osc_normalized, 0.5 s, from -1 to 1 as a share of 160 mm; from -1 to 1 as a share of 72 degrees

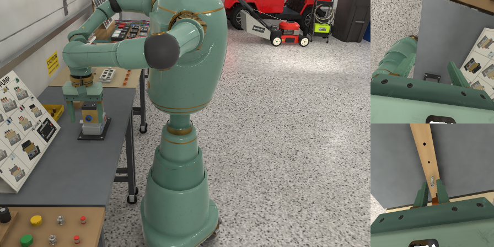R 447 -350 944, 1 0 -100, 98 -21 1, 21. L 398 328 1070, 0 0 -100, 98 -21 0, 77. Base. Camera 331 1276 1567, -24 -84 -49, -97 25 4

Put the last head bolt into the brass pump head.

[-0.002, -0.005, -0.018, 0.000, 0.000, 0.000, 1.00, 0.000, 0.000, 0.000, 0.000, 0.000, 0.000, -0.40, 0.000, 0.000, 0.000]
